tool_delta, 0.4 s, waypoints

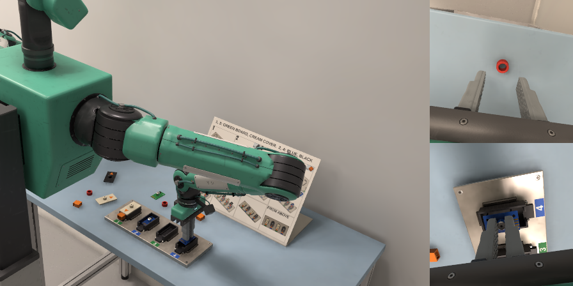R 4 1067 1296, 4 100 -2, -60 1 -80, 10. L -380 1068 1874, 0 100 0, 60 0 80, 42. Base. Camera 1126, 4 49 87, 100 -8 0

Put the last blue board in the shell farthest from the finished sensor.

R501499508500500500490 L500500500499499499500 B500500500
